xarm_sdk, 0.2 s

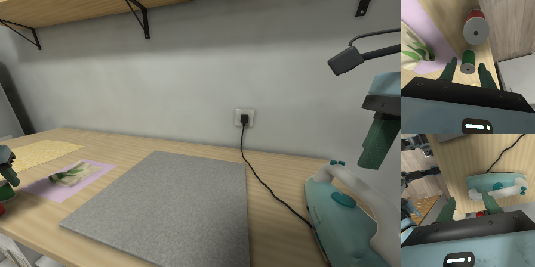R 467 -168 218, 0 0 -100, 100 0 0, 61. L 398 670 51, 17 24 -95, -80 60 1, 49. Camera 265 26 324, 90 26 -34, 28 -96 0
right.set_servo_cartesian([466.9, -167.9, 217.7, 179.8, -0.2, 90.1])
right.set_gripper_position(471)
left.set_servo_cartesian([398.4, 669.9, 51.1, 179.4, 17.5, -127.2])
left.set_gripper_position(381)

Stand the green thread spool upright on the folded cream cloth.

right.set_servo_cartesian([467.0, -168.2, 216.5, 179.8, -0.2, 90.1])
left.set_servo_cartesian([401.2, 673.6, 31.8, 179.5, 17.5, -127.2])
